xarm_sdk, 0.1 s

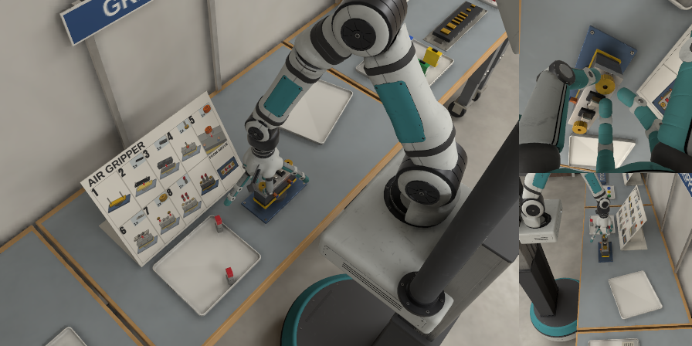R 433 91 122, 0 0 -100, 88 -48 0, 31, tips 0 -23 146, 112 -36 129, 14 19 147, -14 19 146, -112 -36 129. Base. Camera -55 656 1217, 38 -44 -81, -74 -67 1
arm.set_servo_cartesian([432.6, 91.2, 122.3, -180.0, 0.3, 61.2])
arm.set_gripper_position(167)
arm.move_thumb(0.0, -23.2, 146.2)
arm.move_index(112.5, -36.3, 129.4)
arm.move_middle(14.1, 19.1, 146.6)
arm.move_ring(-13.8, 19.3, 146.4)
arm.move_little(-112.4, -36.3, 128.9)
base.move(0.0, 0.0, 0.0)

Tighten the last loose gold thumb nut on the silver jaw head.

arm.set_servo_cartesian([432.8, 91.6, 122.5, -179.9, 0.3, 87.7])
arm.move_thumb(0.0, -23.3, 146.2)
arm.move_index(112.5, -37.0, 128.9)
arm.move_middle(14.1, 19.2, 146.6)
arm.move_ring(-13.9, 19.3, 146.4)
arm.move_little(-112.5, -36.3, 128.8)
base.move(0.0, 0.1, 0.0)
